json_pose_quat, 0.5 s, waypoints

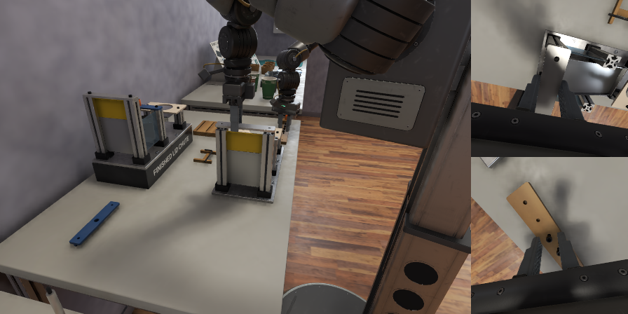R 424 -411 843, 0 0 -100, 100 -4 0, 26. L 379 66 1026, 1 0 -100, 31 -95 0, 29. Base. Camera 14 666 1301, 46 -75 -47, -85 -53 1
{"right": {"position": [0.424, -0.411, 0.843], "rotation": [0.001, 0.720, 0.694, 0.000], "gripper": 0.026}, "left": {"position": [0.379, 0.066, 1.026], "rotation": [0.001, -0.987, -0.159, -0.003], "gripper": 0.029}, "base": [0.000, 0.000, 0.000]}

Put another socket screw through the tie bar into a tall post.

{"right": {"position": [0.423, -0.411, 0.836], "gripper": 0.000}, "left": {"position": [0.379, 0.066, 1.016], "gripper": 0.000}}
